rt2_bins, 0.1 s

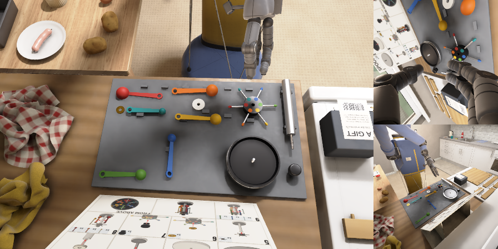R 643 112 1016, 73 14 -67, -68 31 -67, 48, tips 0 -37 177, 15 33 178, -15 33 178. Base. Camera 1039 48 1555, -37 -12 -92, -21 98 -5

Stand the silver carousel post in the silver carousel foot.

0 126 135 127 141 141 113 192 128 131 128 128 128 128 128 128 128 128 128 128
